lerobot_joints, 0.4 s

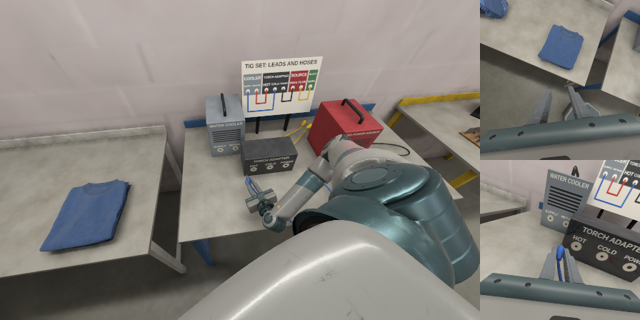R joints 36 52 -112 111 -42 -93 -59, 472 -376 897, 90 -29 -33, -26 -96 13, 17. L joints 37 85 -31 131 -97 76 47, 481 417 1220, 35 -16 -92, 2 -98 18, 42. Torso joints 927. Base. Head -37 50. Camera 115 -46 1647, 51 -39 -77, -60 -80 0
{"right_j1.pos": 36.1, "right_j2.pos": 52.3, "right_j3.pos": -112.0, "right_j4.pos": 111.1, "right_j5.pos": -41.8, "right_j6.pos": -92.9, "right_j7.pos": -58.5, "right_grip.pos": 14, "left_j1.pos": 36.8, "left_j2.pos": 85.2, "left_j3.pos": -30.6, "left_j4.pos": 131.1, "left_j5.pos": -96.5, "left_j6.pos": 75.7, "left_j7.pos": 47.5, "left_grip.pos": 33, "t1.pos": 926.6, "forward.pos": 0.0, "left.pos": 0.0, "turn_left.pos": 0.0, "pan.pos": -37.1, "tilt.pos": 50.0}

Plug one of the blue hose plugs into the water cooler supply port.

{"right_j1.pos": 39.4, "right_j2.pos": 40.9, "right_j3.pos": -105.2, "right_j4.pos": 94.1, "right_j5.pos": -37.1, "right_j6.pos": -91.1, "right_j7.pos": -54.5, "right_grip.pos": 0, "left_j1.pos": 36.8, "left_j2.pos": 85.4, "left_j3.pos": -30.7, "left_j4.pos": 131.1, "left_j5.pos": -96.5, "left_j6.pos": 75.5, "left_j7.pos": 47.5, "left_grip.pos": 33, "t1.pos": 926.8, "forward.pos": 0.2, "left.pos": 0.1, "turn_left.pos": 0.0, "pan.pos": -37.0, "tilt.pos": 50.0}
